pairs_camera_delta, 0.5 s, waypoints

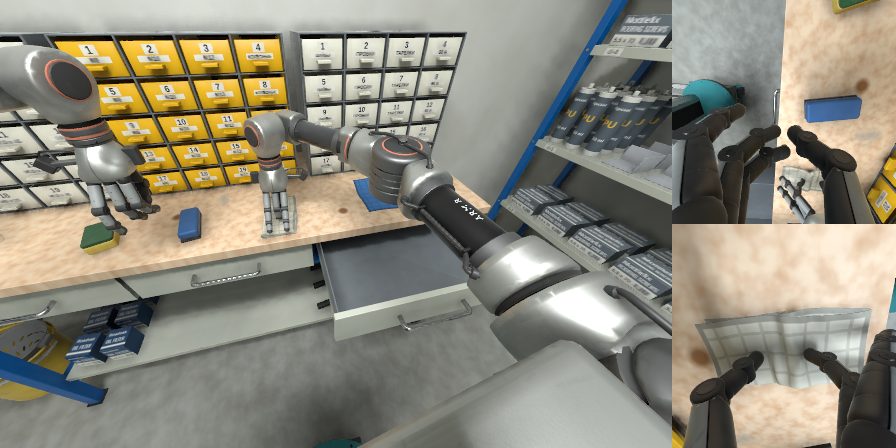R -173 -45 691, 0 75 66, 15 66 -74, 45, tips 0 -33 145, 23 100 131, 0 30 146, -23 101 131. L -408 -30 474, -1 75 66, -24 -64 73, 7, tips 0 13 145, 23 -51 147, 0 -11 147, -23 2 139. Base. Camera 1303, 0 -75 -66

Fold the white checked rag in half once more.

R: position x=+0 y=+3 z=+2 grip=+1 thumb thumb_x=+0 thumb_y=+0 thumb_z=+0 index index_x=+0 index_y=+2 index_z=-2 middle middle_x=+0 middle_y=+0 middle_z=+0 ring ring_x=+0 ring_y=+2 ring_z=-2 | L: position x=+0 y=+0 z=+0 grip=+1 thumb thumb_x=+0 thumb_y=-1 thumb_z=-1 index index_x=+0 index_y=+0 index_z=+0 middle middle_x=+0 middle_y=+0 middle_z=+0 ring ring_x=+0 ring_y=-1 ring_z=+0 | base forward=+0 left=+0 turn_left=+0.0
